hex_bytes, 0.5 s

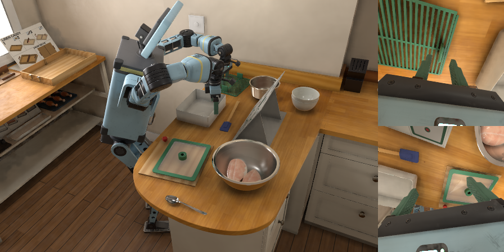R 76 867 1349, 0 100 0, 5 0 -100, 110. L 173 1026 1878, 0 100 0, -59 0 -81, 40. Base. Camera 1107, -3 59 81, 100 6 0

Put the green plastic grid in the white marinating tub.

8008008008008008000007E9809AAE800800800A23800800800
